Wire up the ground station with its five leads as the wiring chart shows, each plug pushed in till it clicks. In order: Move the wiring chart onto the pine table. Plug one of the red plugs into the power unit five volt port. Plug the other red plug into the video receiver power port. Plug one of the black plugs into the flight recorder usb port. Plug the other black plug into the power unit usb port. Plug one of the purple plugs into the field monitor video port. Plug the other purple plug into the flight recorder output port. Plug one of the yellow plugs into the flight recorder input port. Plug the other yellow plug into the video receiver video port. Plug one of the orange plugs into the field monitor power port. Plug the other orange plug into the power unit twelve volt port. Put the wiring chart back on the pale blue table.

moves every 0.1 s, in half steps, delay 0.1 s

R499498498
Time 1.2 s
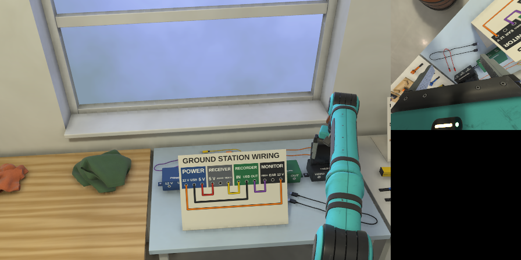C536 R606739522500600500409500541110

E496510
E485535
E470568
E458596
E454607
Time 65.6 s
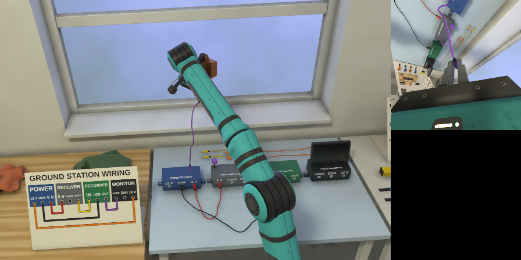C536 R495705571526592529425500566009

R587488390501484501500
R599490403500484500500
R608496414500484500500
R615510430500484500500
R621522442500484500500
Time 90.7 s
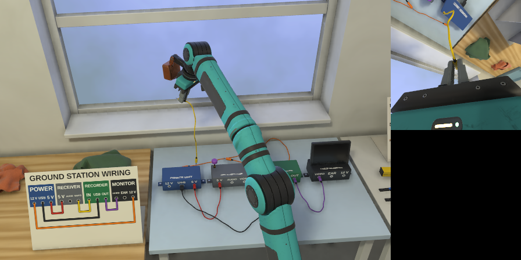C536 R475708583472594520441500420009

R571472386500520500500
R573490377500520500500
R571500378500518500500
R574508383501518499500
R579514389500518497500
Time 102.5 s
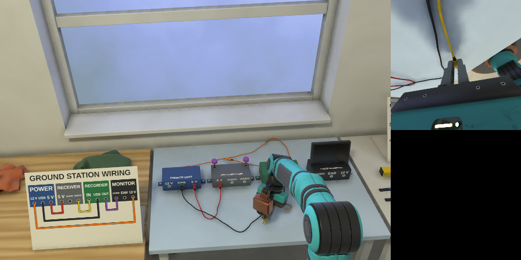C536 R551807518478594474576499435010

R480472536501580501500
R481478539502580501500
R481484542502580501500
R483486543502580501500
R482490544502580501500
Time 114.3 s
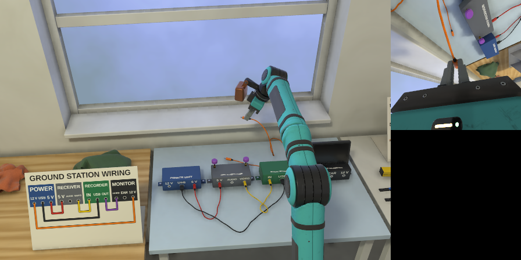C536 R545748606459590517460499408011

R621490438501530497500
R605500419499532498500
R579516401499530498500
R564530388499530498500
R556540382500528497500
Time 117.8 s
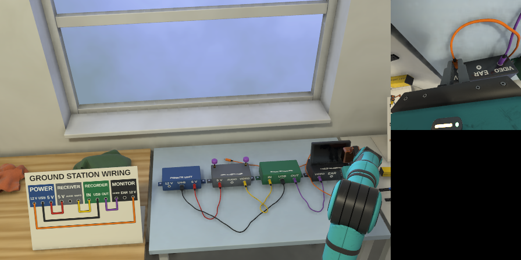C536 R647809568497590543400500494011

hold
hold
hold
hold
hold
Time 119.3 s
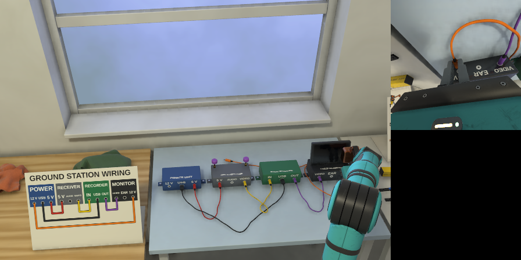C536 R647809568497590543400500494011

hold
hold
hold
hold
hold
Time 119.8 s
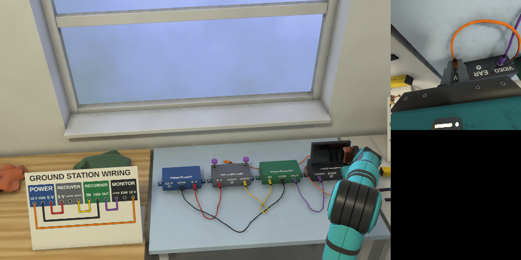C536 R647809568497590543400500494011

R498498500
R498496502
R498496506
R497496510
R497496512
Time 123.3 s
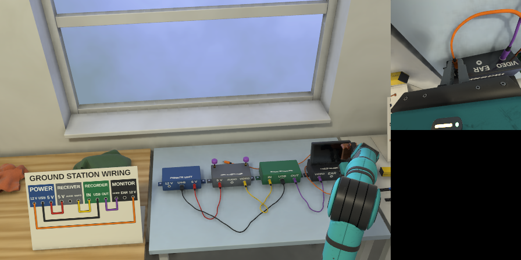C536 R646808573498590543400500494011

hold
hold
hold
hold
hold
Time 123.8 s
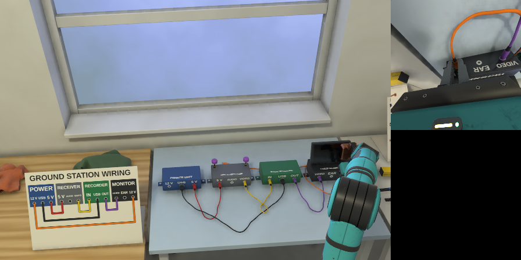C536 R646808573498590543400500494011

hold
R498498500500500500515
R498498500500500500514
hold
hold
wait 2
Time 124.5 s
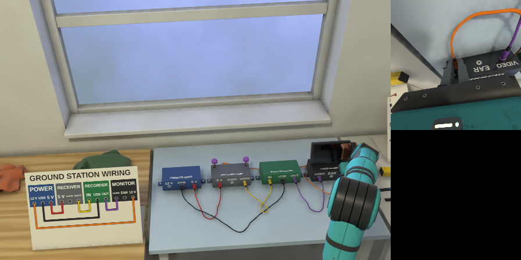C536 R646808573498590543400500494021

hold
R500496498
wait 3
R498478494
R499456490500500500504
R501418484498498500500
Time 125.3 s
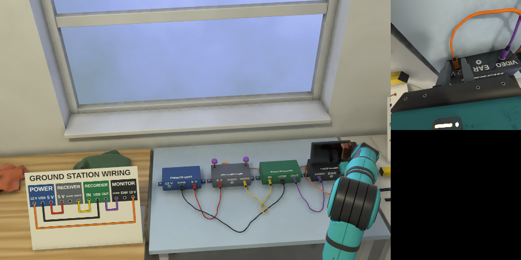C536 R646805573497590543400500494028

R499394480498494500500
R489376479498490500497
R471378484496486500500
R440398500494480499500
R407426520494474499500
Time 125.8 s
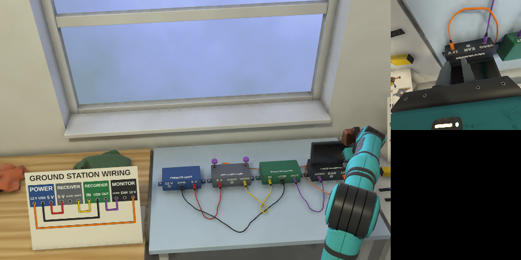C536 R642782570494591541401500486026

R380462531494470499500
R369484535494470499500
R368498535492470498500
R371502536492470498500
R373502538494470500500
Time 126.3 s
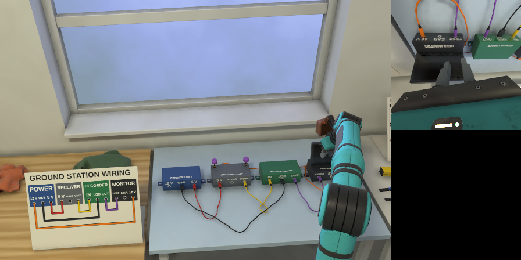C536 R615777577488593533407501464026

R373500541494470500500
R374498543494472499500
R376496543495472497500
R375498541495470497500
R375500541495470497500
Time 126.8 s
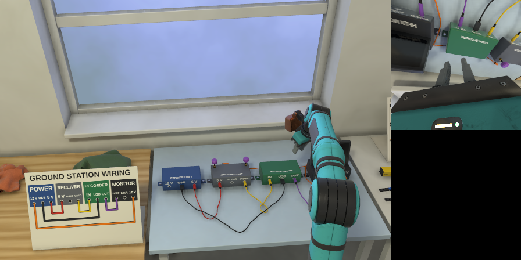C536 R587777587483595526417500444026

R373502542495470497500
R373502543495470496500
R372498540495470496500
R372494538496472496500
R370492538496472496500
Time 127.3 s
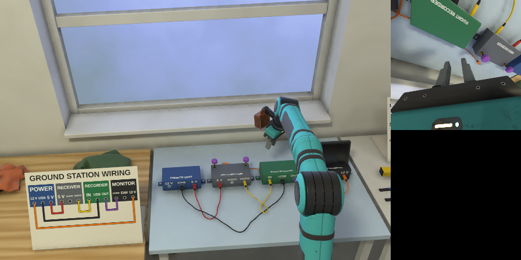C536 R559778596482597517432501427026

R371494541496472498500
R375496542496470498500
R378502540496470495500
R381516536497470495500
R386538530497472495500
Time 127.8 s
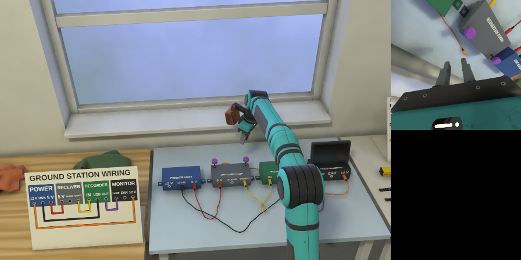C536 R531778605483598510450500414026

R413572521498476497500
R442598510499482498500
R470604503499490498500
R486594504500494500500
R497570503
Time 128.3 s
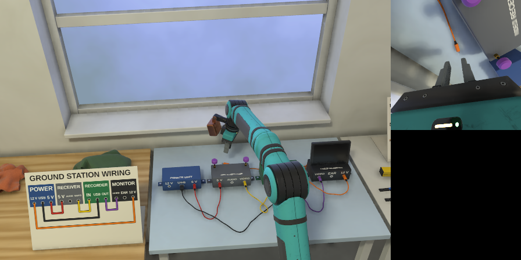C536 R518798609484599506461500408026

R501548502
R504524498
R501506497
hold
hold
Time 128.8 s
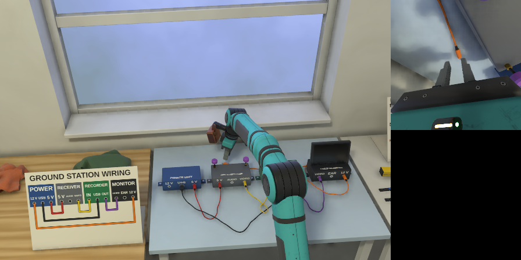C536 R518805609484598507462500408026

hold
hold
R503496497
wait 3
R501510493500496500495
R502524488500490500500
R502538484500488500500
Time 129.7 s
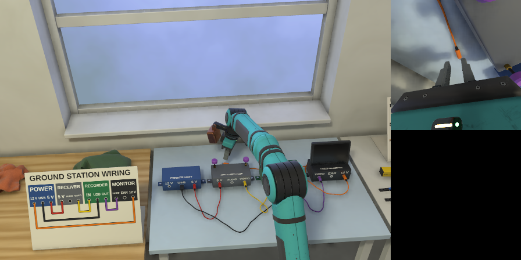C536 R519806609484598506463500407021

R501542485500488500500
R500536489
R500528494
R501514496
hold
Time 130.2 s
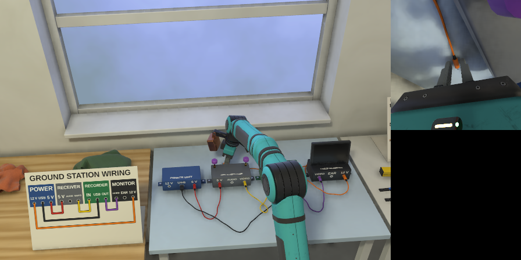C536 R519814607483598505469500405021

R501498497
hold
R501496497500500500479
R501496497
hold
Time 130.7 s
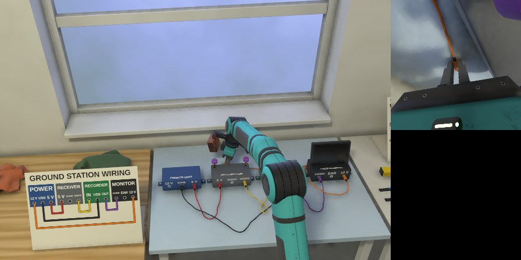C536 R519815606484599505469500405011

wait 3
R504476499
R508452499
R520418504502504499500
R532396508500510500500
R547382514500514500500
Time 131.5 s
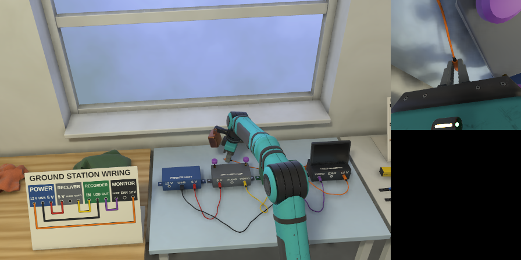C536 R521803607484599506467500406011

R558378515500514500500
R571380507500514500500
R580386495500514500500
R591392485500516500500
R596398480500516500500
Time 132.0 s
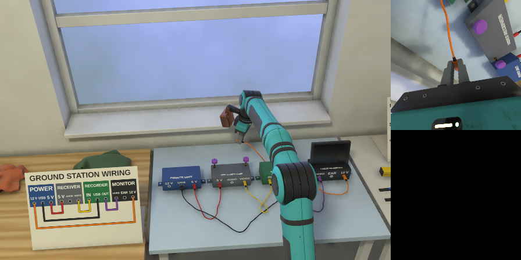C536 R537778608484598507456500410011

R600402476500516500500
R599406473500514500500
R597410465499514498500
R596410454501516497500
R582416434501516497500
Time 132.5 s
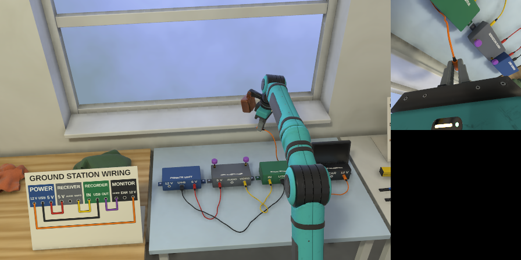C536 R558758602485598509446500416011

R565422416500516500500
R542434394500516500500
R526444381500516500500
R514452372499516498500
R508454371499516498500
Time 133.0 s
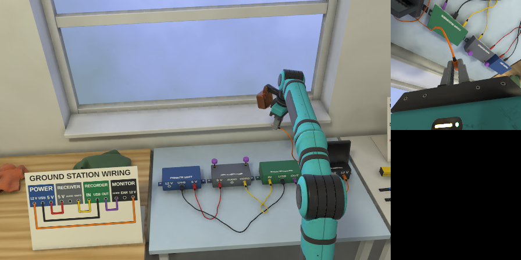C536 R568744580487598511436500423011

R506458370500516500500
R504460368500514500500
R496460368500514500500
R480460369500516500500
R455462378499516501500
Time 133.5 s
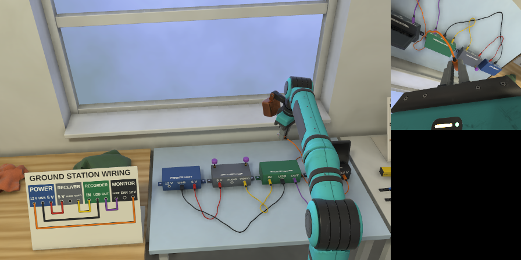C536 R567736552488598513427500431011

R429466389499516501500
R404476409497516500500
R391484425498516499500
R381490434500516500500
R378492436500514503500
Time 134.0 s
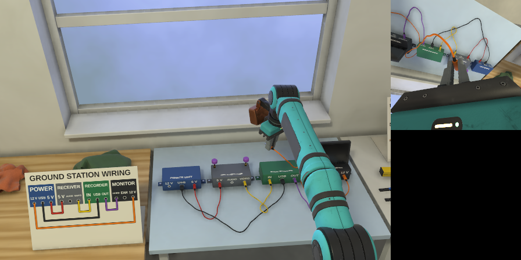C536 R547732532491599514419501441011

R379492439500514503500
R379494442499514502500
R375496443499514502500
R370496443499514502500
R371496447501514503500
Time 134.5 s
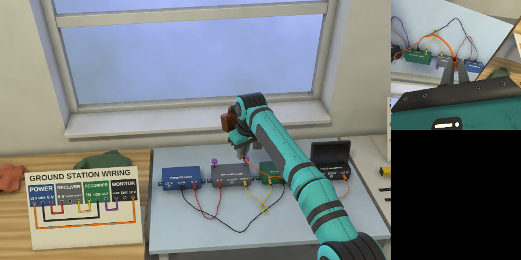C536 R520731519492599515413500450011

R374500455501516503500
R379522471499516502500
R381550486499516502500
R394578509500516500500
R406596523500516500500
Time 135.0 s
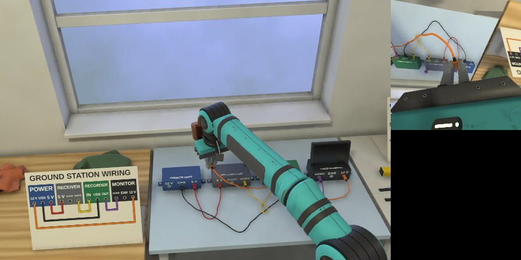C536 R494738514494599516408500461011

R420604536499516502500
R428606541501516503500
R433608544501516503500
R436608546502514501500
R436606545500514500500
